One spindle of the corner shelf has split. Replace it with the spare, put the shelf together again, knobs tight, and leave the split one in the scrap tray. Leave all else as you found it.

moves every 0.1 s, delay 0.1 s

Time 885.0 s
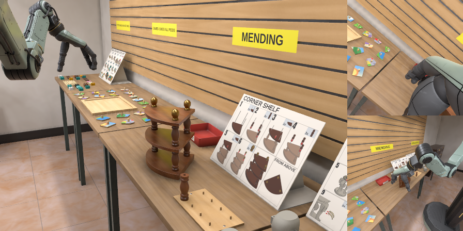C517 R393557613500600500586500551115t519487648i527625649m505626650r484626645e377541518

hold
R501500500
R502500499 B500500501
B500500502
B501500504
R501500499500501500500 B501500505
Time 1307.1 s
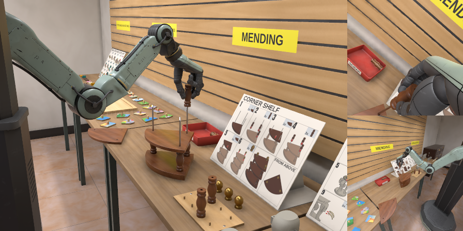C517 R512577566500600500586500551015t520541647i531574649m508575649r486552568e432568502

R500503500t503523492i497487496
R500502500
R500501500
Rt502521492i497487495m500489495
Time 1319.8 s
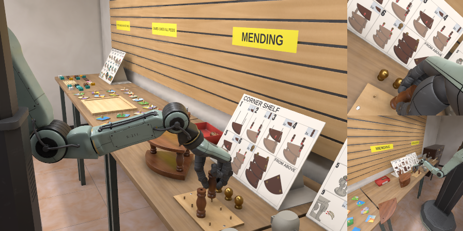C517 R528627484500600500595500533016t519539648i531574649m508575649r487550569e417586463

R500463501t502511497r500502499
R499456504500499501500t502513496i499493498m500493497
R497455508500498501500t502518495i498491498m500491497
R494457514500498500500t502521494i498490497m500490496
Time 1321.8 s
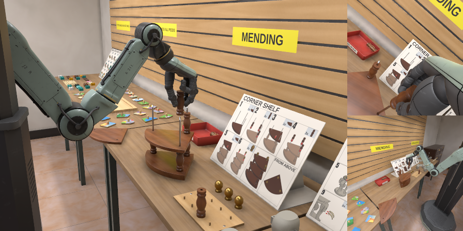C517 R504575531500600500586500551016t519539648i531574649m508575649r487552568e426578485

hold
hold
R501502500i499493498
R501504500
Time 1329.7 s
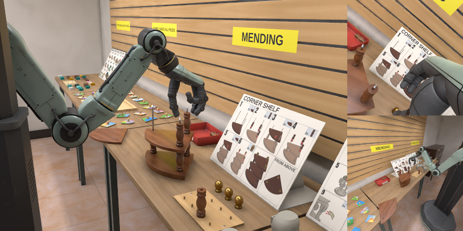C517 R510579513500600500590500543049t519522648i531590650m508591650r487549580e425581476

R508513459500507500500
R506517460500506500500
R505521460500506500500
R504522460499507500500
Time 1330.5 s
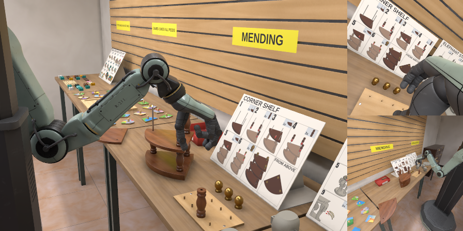C517 R516595477500600501597500524049t519522648i531590650m508591650r487549580e417586462

R504533476
R503538486499501500500
R502534493
R502524497
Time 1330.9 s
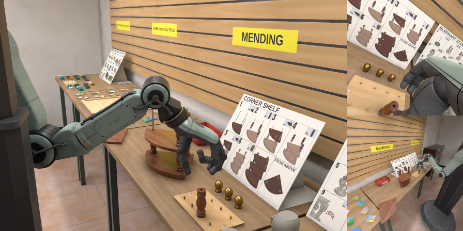C517 R518609466499600501598500519049t519522648i531590650m508591650r487549580e411588459

R501513499
hold
hold
hold
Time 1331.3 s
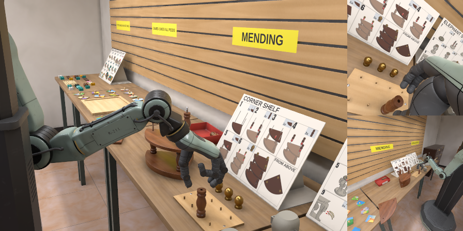C517 R519616465500600500598500519049t519522648i531590650m508591650r487549580e409588459

R500504500
R501508500
R501513500
R501516500
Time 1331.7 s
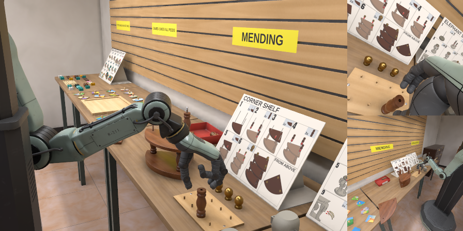C517 R519618465500600500598500519049t519522648i531590650m508591650r487549580e409588459

R500518500
R500518499
R500519499
R500519500
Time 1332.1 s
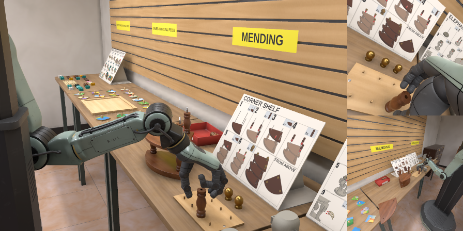C517 R519626465500600500598500519049t519522648i531590650m508591650r487549580e407589459

R500515500
R501510500
R500505500
R500501500
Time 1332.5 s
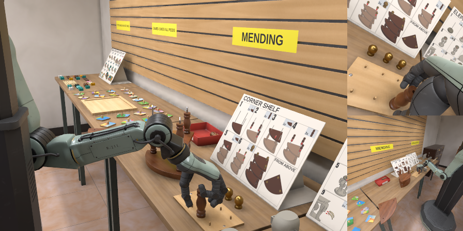C517 R519633465500600500598500519049t519522648i531590650m508591650r487549580e406589459

hold
hold
Rt500503500i500497500m500497500
Rt500507500i500494500m500493500
Rt500510500i500491500m500490500
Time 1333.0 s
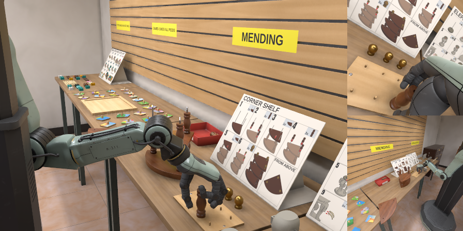C517 R519633465500600500598500519046t519524648i531588650m508589650r487549580e406589459

Rt500511500i500489500m500489500
Rt500510500i500490500m500490500
Rt501510498i499495499m499494498r500500499
Rt500498500i499500500m500499500r500499500
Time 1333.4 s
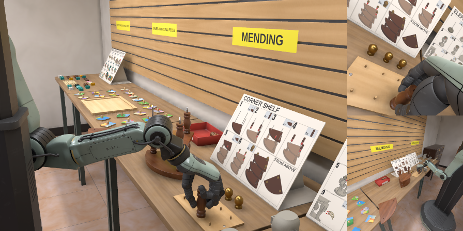C517 R519633465500600500598500519021t519536649i531576650m508576650r487549580e406589459

Rt501507498i499495499m500496499
Rt502525492i498485496m500487496r500500497
Rt505543481i497477492m499479490
Rt505544479i497477491m498479489r500500496
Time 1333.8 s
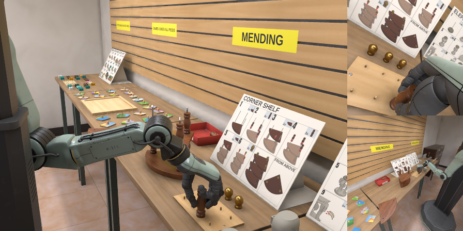C517 R519633465500600500598500519017t520538648i530575650m508573649r487548578e406589459

Rt505539482m498481491r500500497
Rt506531487i498481493m499486494r500500497
Rt505521493i497484495m501495499r500500497
Rt504514496i497487496m501499500r500501497
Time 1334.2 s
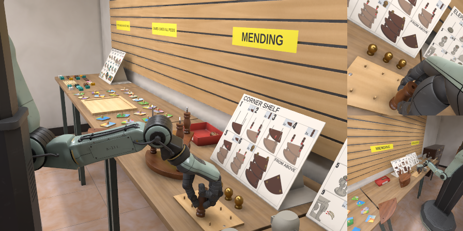C517 R519633465500600500598500519011t518542647i532576650m507567647r487549574e406589459

Rt502507498i498493498r500500499
Rt499501500i500499500m500500499r500500502
Rt499501500i500501500
R500501500t499501499m499501500
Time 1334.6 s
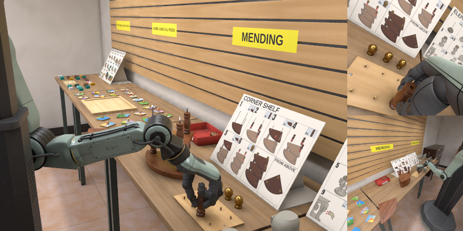C517 R519633465500600500598500519014t518540648i532577651m507567647r487549573e406589459

Rt500501499m499502500
Rt501500499i500501499
Rt501495500i500504500m500506501
Rt502489501i499508499m501512502r500500503
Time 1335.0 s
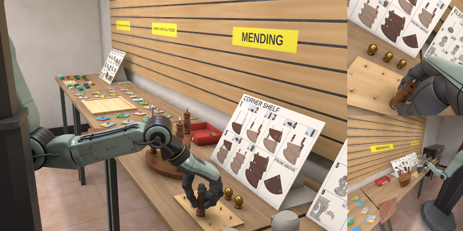C517 R519633465500600500598500519016t518539647i532579650m506569647r487549574e406589459

Rt502488501m501513502r500500504
Rt501493501i499503500m501510502r500500504
Rm501505501r500500503
hold
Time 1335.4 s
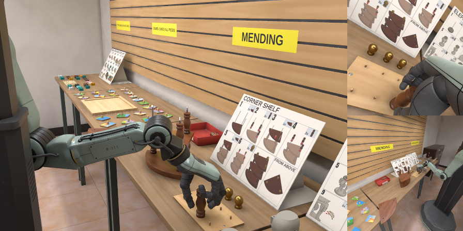C517 R519633465500600500598500519038t519528648i531586650m507583649r487549578e406589459

Ri500499500
hold
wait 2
R499500501
R499500502
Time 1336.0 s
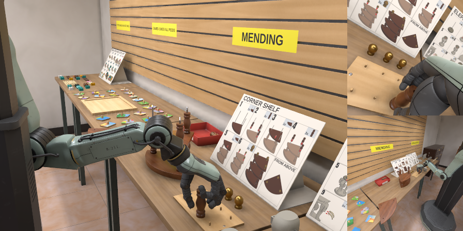C517 R519633465500600500598500519038t519528648i531585650m508585650r487549579e406589459

hold
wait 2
Rt500502500i500496500m500497500
Rt500506500i500492500m500494500
Rt500509500m500491500
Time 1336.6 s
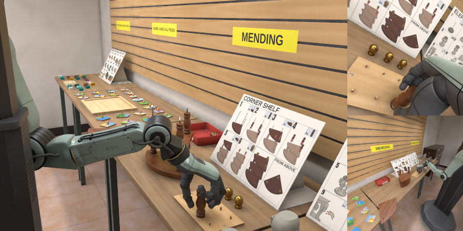C517 R519633465500600500598500519037t519528648i531584650m508584650r487549579e406589459

Rt500509500i500494500m500495500
Rt500503500i500495500m500495500
Rt500498500i500499500m501500500
Rt502516495i498491497m500492497r500500499
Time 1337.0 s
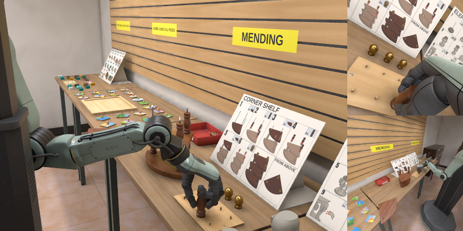C517 R519633465500600500598500519021t520536649i531576650m508577650r487549579e406589459

Rt504534487i497484494m499485493r500500496
Rt505539483i497480492m499481491
Rt504535485i497481493m499482492r500500496
Rt503533486r500500497
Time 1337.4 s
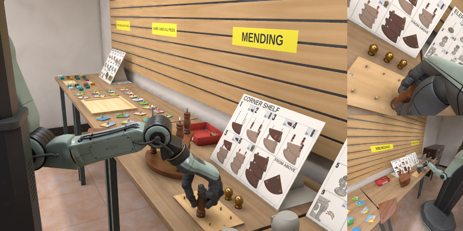C517 R519633465500600500598500519017t520539647i531574650m508575649r487549576e406589459

Rt503530488i497483494m499483493r500500497
Rt502526490i498484495m499485494r500501497
R499497500t502521493i498488496m499489495r500501497
R499494500t501518494i498490497m499490496r500501497
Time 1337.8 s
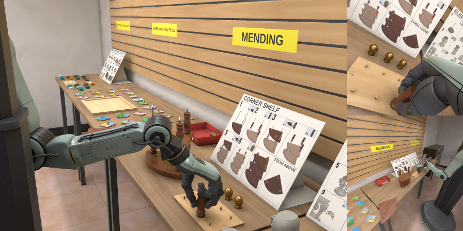C517 R519633465500600500598500519017t520539648i531574650m508574649r487549572e406589459

R500492500t501515495i498491497m500492496r500501497
R500490499t500513496m501492497r500501497
R500487499i499492497r500501498
R501482500t501518495i499490497m500491497r500501499
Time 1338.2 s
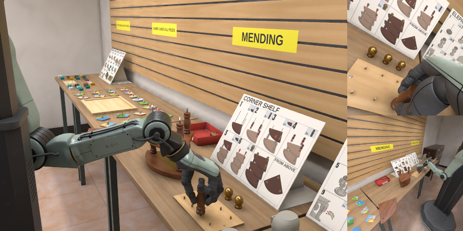C517 R519630465500600500598500519018t520538648i531574650m508574649r487550568e406589459

R500474500t501520494m499490496
R500464500t502521493i498490497
R498459504t501520494
R496458511500499500500t501518494i498491497
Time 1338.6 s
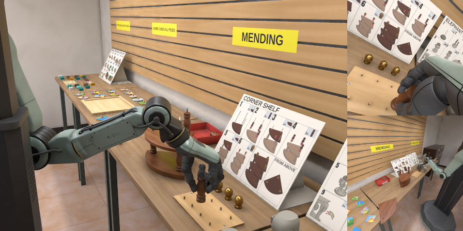C517 R519618465500600500598500519017t519538648i531573650m507574649r487551567e409589459

R493462520500498500500
R490468528500497501500t501517495m500491496
R488472532500496501500
R487473534500495501500
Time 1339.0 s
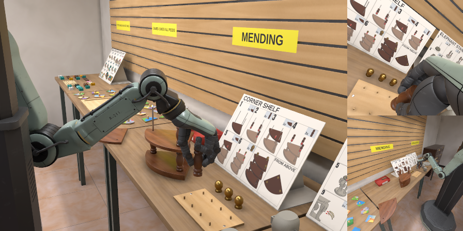C517 R516601473501600500598499521017t519538648i531574650m507574649r487551567e413587461

R487473533500495501500
R487473533501496501500t501517495
R487474533501496501500
R486474534500496501500
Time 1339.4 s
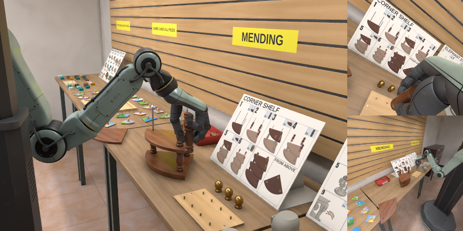C517 R510589488501600500596500527017t519538648i531573650m507574649r487551567e416586466

R486476535500495500500
R487480537501495500500
R487484539501495501500
R487487541500495501500
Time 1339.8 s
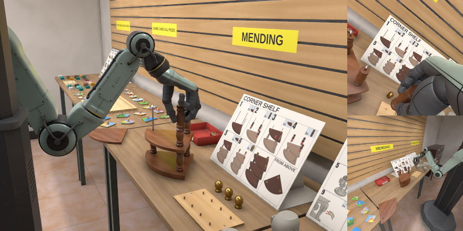C517 R504579503501600500594499534017t519538648i531573650m507574649r487551567e419584472

R486488542500494500500
R486488541500494500500
R486488541501495501500
R486490541501495501500
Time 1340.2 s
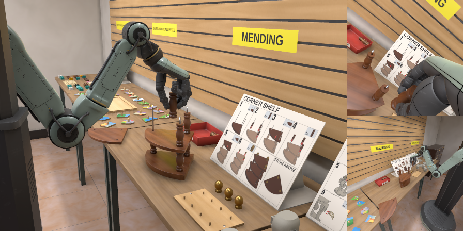C517 R497573522501600500591500542017t519538648i531573650m507574649r487551567e421581481

R486492541500495500500
R485496540500494500500
R485498540501494500500
R485499541501495500500
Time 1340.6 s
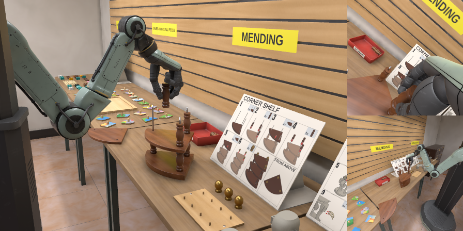C517 R491570540500600499587500549017t519538648i531573650m507574649r487551567e422579490

R484499541501495500500
R484499541501494500500
R484502541500495500500
R484506540500496500500
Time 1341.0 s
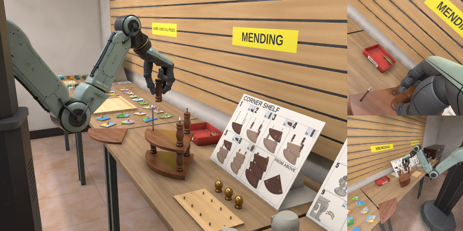C517 R483570558500600500583500556017t519538648i531573650m507574649r487551567e419577499

R487509533
R491513521501499500500
R496512510
R499506503
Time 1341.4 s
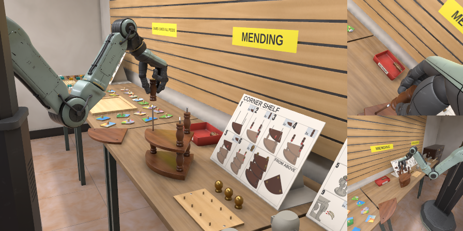C517 R478574573500600499581501559017t519538648i531573650m507574649r487551567e416576504

hold
hold
R500503499
R500506499
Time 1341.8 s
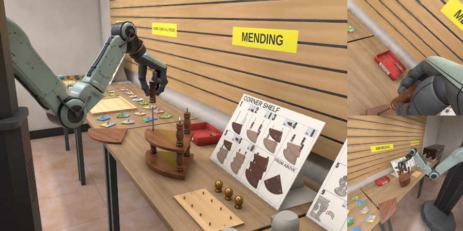C517 R477575573500600500581500559017t519538648i531573650m507574649r487551567e415576504

hold
R500501500
hold
hold
hold
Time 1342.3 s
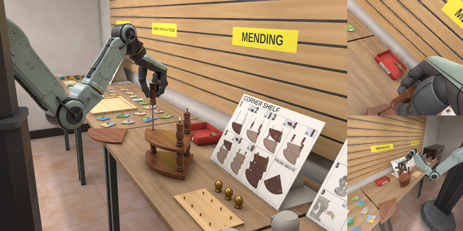C517 R477577573500600500581500559017t519538648i531573650m507574649r487551567e414577503

R499500500
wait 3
R500500501
R500501501
R500502500
R500503500
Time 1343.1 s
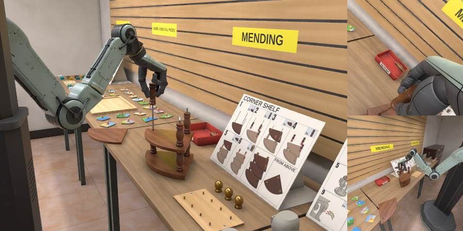C517 R477577574500600500581500559017t519538648i531573650m507574649r487551567e414577503

R500503500
hold
hold
hold
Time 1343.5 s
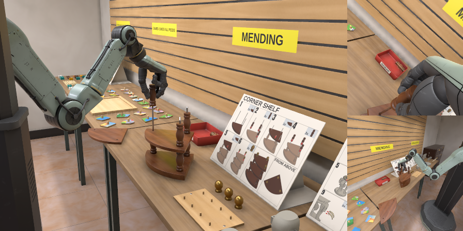C517 R477578574500600500581500559017t519538648i531573650m507574649r487551567e414577502

R499503499
R499506499501500499500
R499507499
R499506499
R499506499
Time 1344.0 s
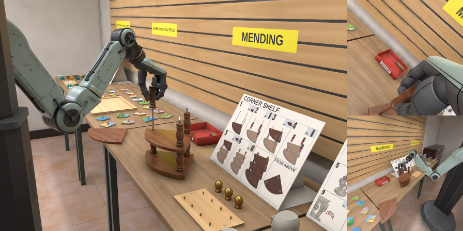C517 R477581573501600501581499559017t519538648i531573650m507574649r487551567e412579501

R499507500501500499500
R499510500
R499512500
R500514500
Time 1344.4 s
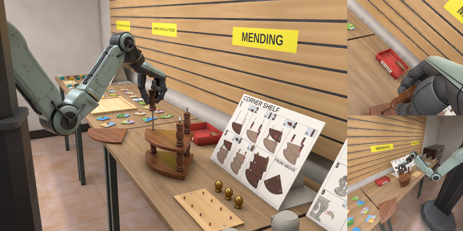C517 R477584573502600502580498559017t519538648i531573650m507574649r487551567e411580499

R501516499
R501516500
R500515500
R500515500
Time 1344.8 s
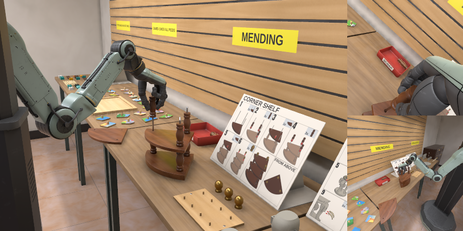C517 R477591573501600502580498559017t519538648i531573650m507574649r487551567e409582496

R500515500
R499515500
R499515500
R500515499
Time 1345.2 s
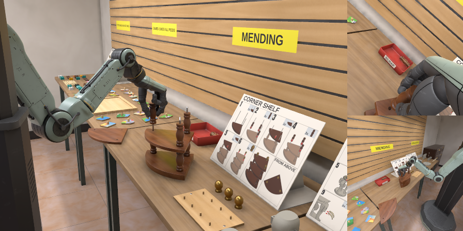C517 R477598573501600502581498559017t519538648i531573650m507574649r487551567e406584494

R500513499
R500510500
R500506500
R500504500
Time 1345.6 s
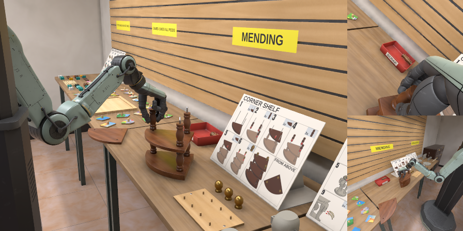C517 R477604573501600502581498559017t519538648i531573650m507574649r487551567e405585492

R500503500
hold
hold
Rt500513496i498493498m500493498
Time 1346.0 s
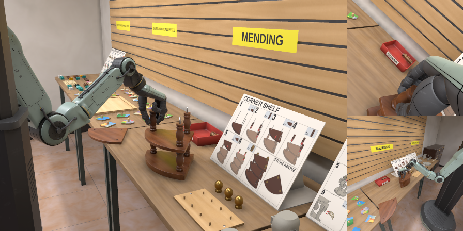C517 R477605573502600502581498559018t519538648i531573650m507574649r487551567e404585491

Rt500504499i499498499m500498499
Rt500499500i500501500m500501500
hold
Rt500499500i500501500m500501500
hold
Rt500497500i500503500m500503500
Rt500493500i500508500m500507500r500499503
Rt501489500i500511500m500511500r500497507
Rt501489500i500512500m501511500r500497508
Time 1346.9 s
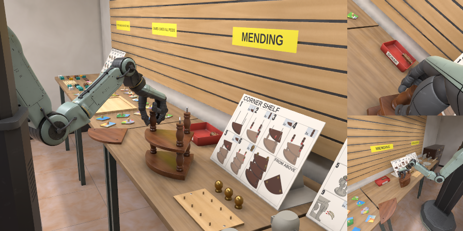C517 R477605573502600502581498559027t519533648i531578650m507579650r487551568e404585491

Rr500499507
Rr500500505
hold
Rr500500502
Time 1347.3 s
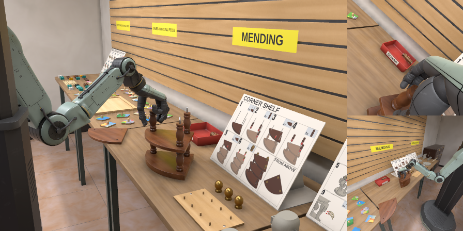C517 R477605573502600502581498559049t520522648i531590650m508590650r487549577e404585491

hold
Rr500500501
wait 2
R500493500
R500484500
R500475500
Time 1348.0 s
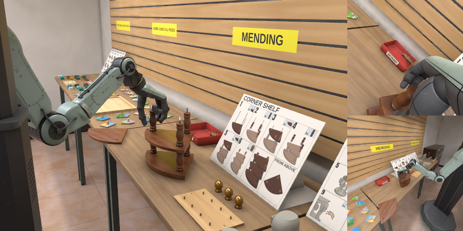C517 R477604573502600502581498559050t520522648i531590650m508590650r487549580e405585491

R500470500
R500466500
R499467499
R499473500
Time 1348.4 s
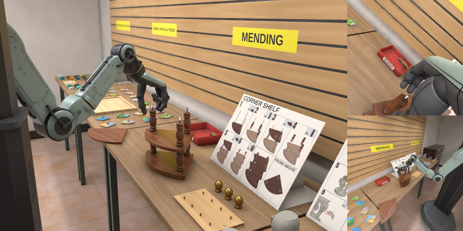C517 R477591573502600502580497559050t520522648i531590650m508590650r487549580e408582496

R500482501
R497494504497497500500
R493506508495494498500
R488514512492492496500
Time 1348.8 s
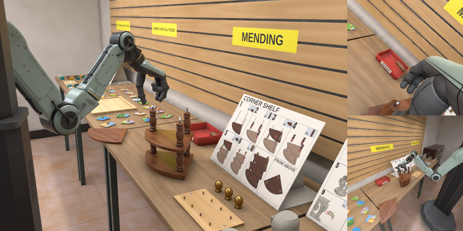C517 R476583574502600500579498561050t520522648i531590650m508590650r487549580e411580500

R484517514490490495500
R482517515490488494500
R482516515490488494500
R482516514490488494500
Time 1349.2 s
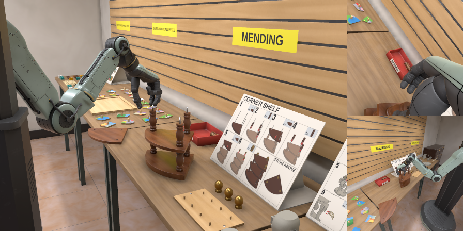C517 R470590579510599487569502572050t520522648i531590650m508590650r487549580e407580502

R481515513490488494500
R481515513490488494500
R482515513490488494500
R482515512490488495500
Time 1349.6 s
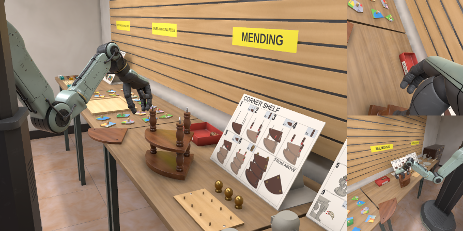C517 R462596584523594475555508583050t520522648i531590650m508590650r487549580e402580505

R481514511490488495500
R482513509491488494500
R482513508491487494500
R482513508490487494500
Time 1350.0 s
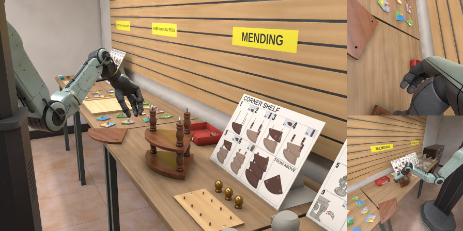C517 R455603589537587466540518590050t520522648i531590650m508590650r487549580e397580507

R482512509490488493500
R482511509491488493500
R481511508491488494500
R481510508491488494500
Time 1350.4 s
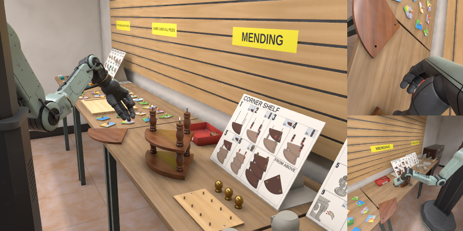C517 R448608592553576463525528593050t520522648i531590650m508590650r487549580e392581508

R481509508491488494500
R481509506491488494500
R482508506491487493500
R482508506491487493500
